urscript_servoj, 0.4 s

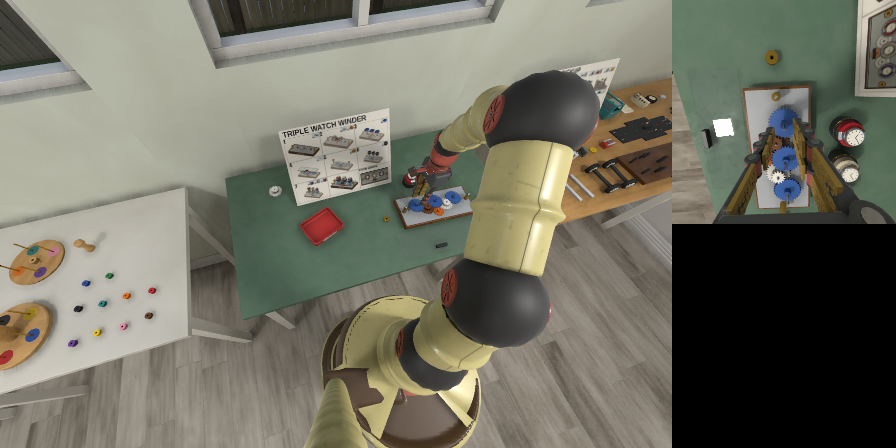R joints 20 15 35 92 0 38 61, 547 -188 95, 0 0 -100, 99 14 0, 30. Torso joints 254. Base. Camera 42 183 887, 47 -4 -88, -9 -100 0
servoj([0.3514, 0.2619, 0.6099, 1.5997, 0.0020, 0.6636, 1.0728])
rq_move(198)
set_torso([0.254])
set_base([0.000, 0.000, 0.0000])

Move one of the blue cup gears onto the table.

servoj([0.3512, 0.2760, 0.6190, 1.5955, 0.0019, 0.6441, 1.0727])
set_base([0.000, 0.000, 0.0001])
